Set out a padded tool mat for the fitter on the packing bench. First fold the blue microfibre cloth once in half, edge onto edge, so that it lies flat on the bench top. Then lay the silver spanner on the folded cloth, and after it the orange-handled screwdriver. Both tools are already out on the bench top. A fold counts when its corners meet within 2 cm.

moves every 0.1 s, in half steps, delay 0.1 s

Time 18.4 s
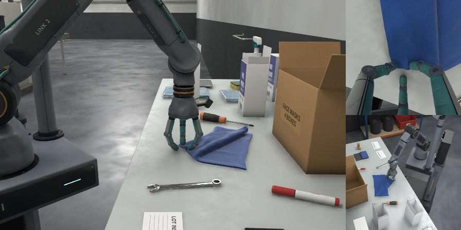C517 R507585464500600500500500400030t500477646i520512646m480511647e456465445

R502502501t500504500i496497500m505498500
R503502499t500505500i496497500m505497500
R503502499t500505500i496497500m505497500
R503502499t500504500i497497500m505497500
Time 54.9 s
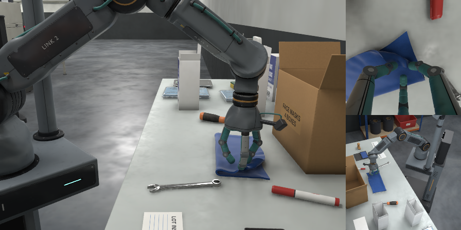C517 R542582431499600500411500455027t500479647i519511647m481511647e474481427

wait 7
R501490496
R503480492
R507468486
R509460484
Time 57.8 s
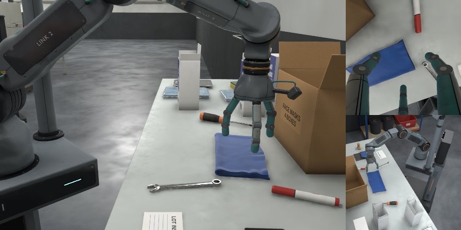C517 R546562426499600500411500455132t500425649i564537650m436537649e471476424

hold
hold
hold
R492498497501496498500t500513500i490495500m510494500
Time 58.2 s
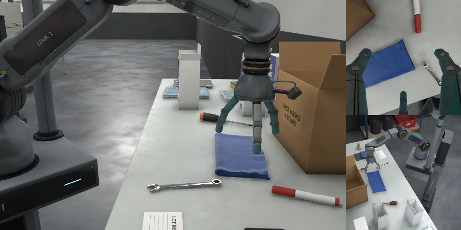C517 R546562426499600500411500455142t500418647i570541647m430541647e471476424

R487498494501492498500
R478498490500484500500t500511500i491495500m509494500
R469500486500474500500t500507499i492495499m509495499
R456502482500464500500t500506500i492495500m509495500
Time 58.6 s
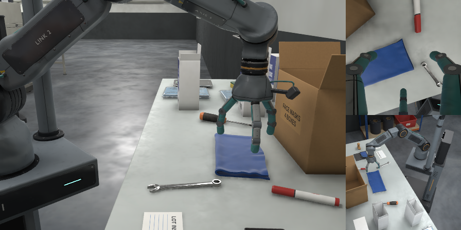C517 R544562425500600500413500451124t500430647i561535647m440535647e469475423

R448502476500458500500t500505500i492495500m510495500
R445502474500456500500t500506500i491495500m510494500
R445502474500456500500t500507500i491495500m510494500
R444500476500454500500t500508500i491495500m510494500
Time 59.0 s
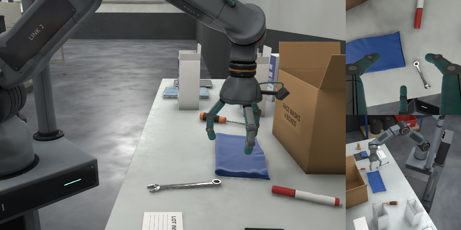C517 R535563421500600500429500430101t500438647i550529647m452528647e462467421

R444502476500454500500t500508500i491494500m510494498
R442502475500454500500t500508500i490494497m510494494
R445502474500454500500t500508500i490494493m510494490
R445504474500454500500t500508500i490494489m511494488
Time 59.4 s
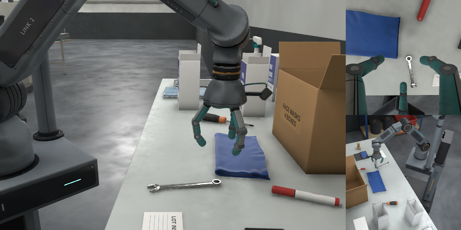C517 R526564417500600500451500413076t500448647i539522646m464520643e456462419

R445506477500454500500t500511494i489494488m509495491
R445510477500454500500t500512491m503498495
R446516480500454500500t500512489i497498496m502499499
R449522482499454502500t500511491i501501500m501499499
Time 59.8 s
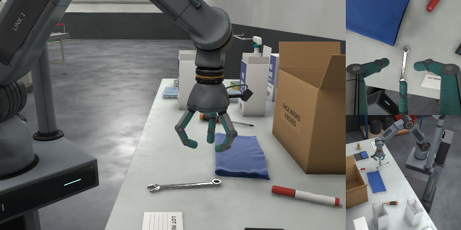C517 R517565413500600500478500403050t500462640i527515633m474515633e451458417

R451526483499456502500t500509498i494497497m509495496
R457526485500460500500t500497503i498499500m501499500
R462524488500466500500t500498500
R472518491500474500500t500500496
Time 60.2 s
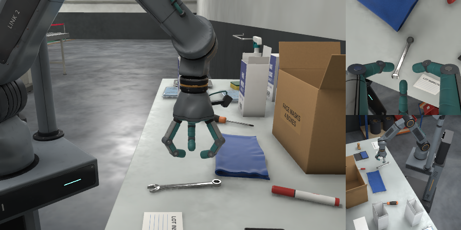C517 R509570410500600500504500400041t500468637i524514632m478513631e448457416

R480512494500482500500t500504495
Rt500506497i492495496m508496496
Rt500502500i501500500m499501500
hold
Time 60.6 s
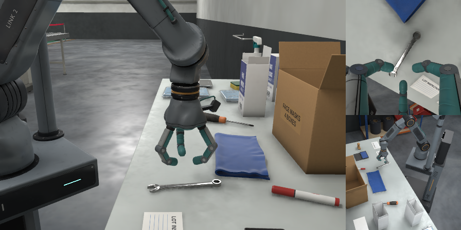C517 R506572409500600500514500401036t500472632i521512631m478512631e448456416

Rt500499500
Rm498501501
hold
R497506498
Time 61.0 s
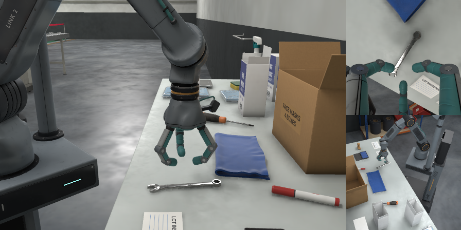C517 R505572409500600500514500401042t500471632i525514633m475514633e448456416

R497518498
R498536496
R501550496500502500500
R501554496
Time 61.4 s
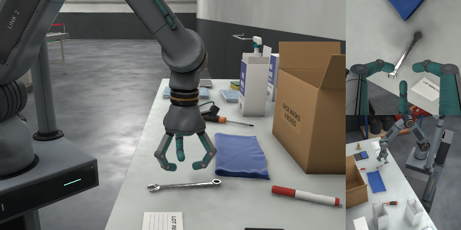C517 R505577409500600500514500401042t500471632i525514633m475514633e450457415

R499548497
R497542498
R497538498
R498532499
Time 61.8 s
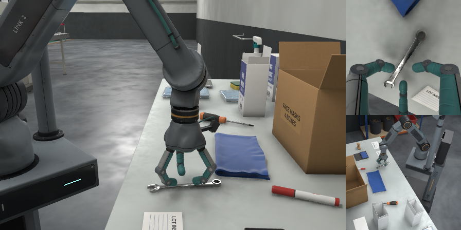C517 R505585408500600500513500401042t500471632i525514633m475514633e455462415

R498526499
R498516499
R498506499
hold
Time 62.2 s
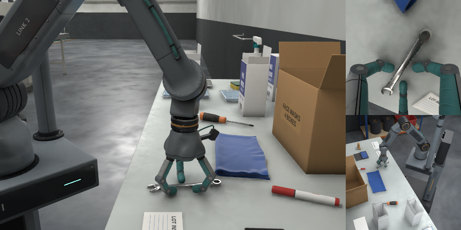C517 R506589408500600500513500401042t500471632i525514632m475514632e458464414

hold
Rt500506500i496498500m504498500
hold
Ri496498500m504498500
Rt500503500i496498500m504498500
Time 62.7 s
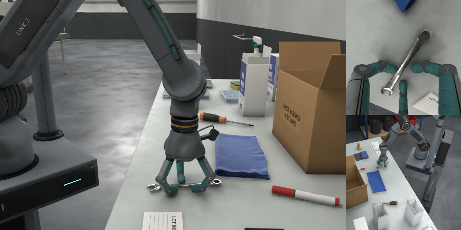C517 R506590408500600500513500401034t500476632i522513632m478513632e458464414

Ri496498500m504498500
Rt500502500
Rt500503501i496498501m504498501
Ri496498501m504498501
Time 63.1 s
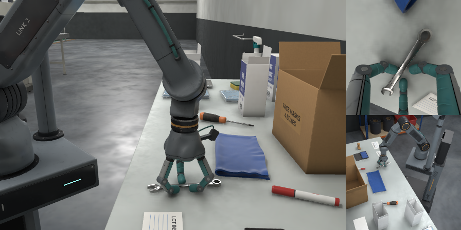C517 R506590408500600500513500401026t500479632i518510632m482511632e458464414

Rt500503500m504498500
Rt500504500i496498500m504497500
Rt500504500i496497500m504497500
Rt500499500i496497500m504497500
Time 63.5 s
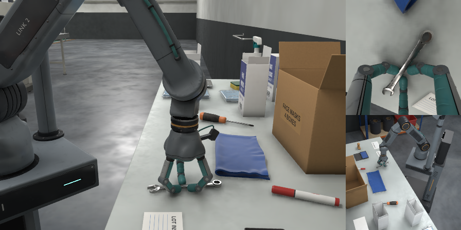C517 R506590408500600500513500401018t500482633i514508633m486508633e458464414

Ri496497500m504497500
Ri495497500m505497500
Rm504497500
Ri496497500m504497500
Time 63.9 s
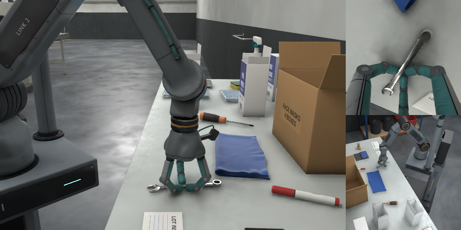C517 R506589408500600500513500401013t500480633i510506633m490506633e458464414

Ri495497500m504497500
Rm505497500
Rt500502499i499499499m501499499
Rt500505498i497498497m503497497
Ri496497496m504497496
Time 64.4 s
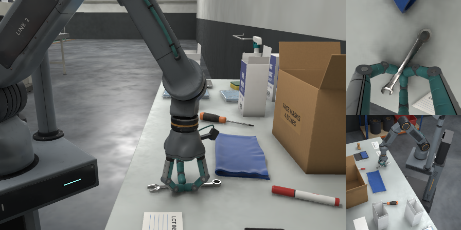C517 R506589408500600500513500401008t500480633i507505633m493505633e458464414

Rt500505498
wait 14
R498492499
R498482499
R498472499
R498460499
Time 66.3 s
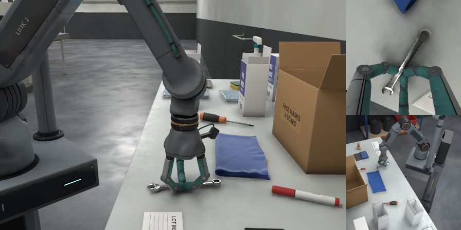C517 R506587408500600500513500401008t500481633i507505633m493505633e457463414

R498442499
R500426500
R509420508500494500500
R519428518500488500500
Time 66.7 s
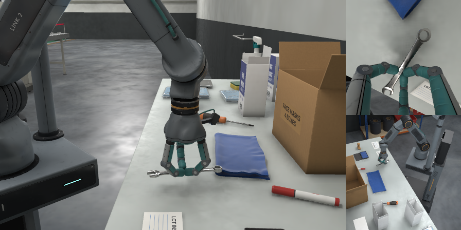C517 R506576408500600500514500401008t500481633i507505633m493505633e450458415

R534450531500474500500
R546470539500464500500
R555488548500456500500
R560496551500452500500
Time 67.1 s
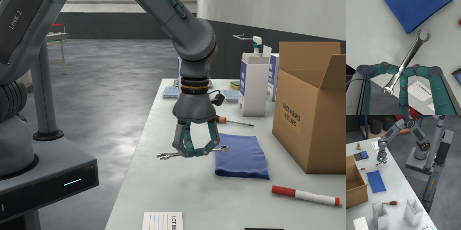C517 R514570415500600500532500405008t500481633i507505633m493505633e451458419

R561500552500452500500
R561502552502452501500
R561502552502452501500
R562502555501452498500
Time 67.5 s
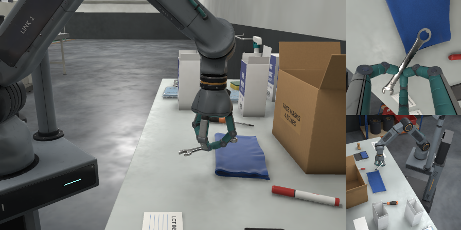C517 R525570424499600500559500419008t500481633i507505633m493505633e459464423

R562502555501452498500
R560500554501452498500
R561502552501452498500
R561502552501452498500
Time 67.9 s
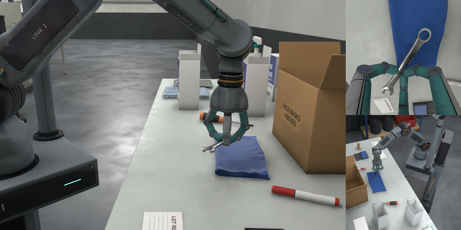C517 R536571434500600500580500439008t500481633i507505633m493505633e466471428

R563502553500452500500
R562500555500452500500
R563500553501452498500
R558502553501454498500
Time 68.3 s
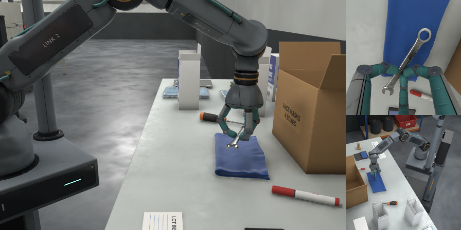C517 R546571442499600500592501462008t500481633i507505633m493505633e472479432

R551512542501460498500
R540522537500466500500
R526542523500478500500
R514556512
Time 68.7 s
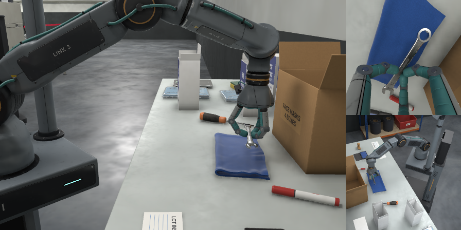C517 R554574450499600500599501485008t500481633i507505633m493505633e479490436

R505558503
R500550500501500498500
R498538499
R497528501
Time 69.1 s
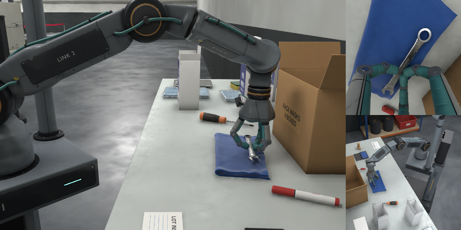C517 R556585451499600500599501487008t500481633i507505633m493505633e482497438

R497516501
hold
hold
hold
Ri497498497m503497497
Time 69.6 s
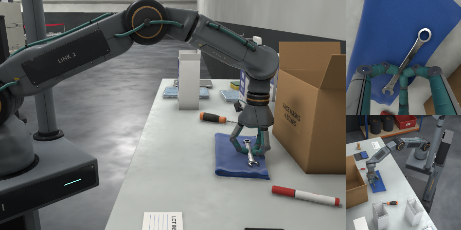C517 R556587451500600500599500487008t500481633i507505633m493505633e483497438

Rt500499499i505502499m495502499
Rt500493501i513507500m486507500
Rt500492500i516509500m483508500
Rt500493501m486507501
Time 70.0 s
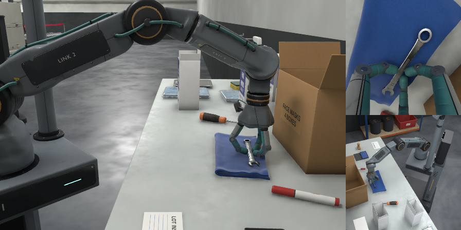C517 R556587451500600500599500487025t500476633i516510632m484510632e483497438

Rt500497500m493504501
Rt500494501i498499500m502499500
Rt500500499i490494496m510494496
Rt500507496i482489490m518490489
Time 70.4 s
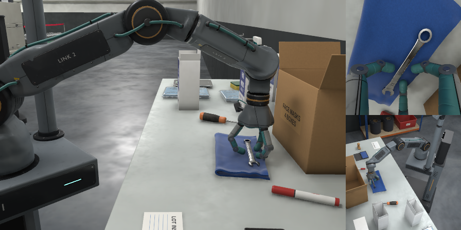C517 R556587451500600500599500487034t500470633i519512632m480511632e483497438

Rt500514493i480488485m521488485
Rt500512494i486491492m515492492
Rt500495503i516509508m485509508
Ri516512509
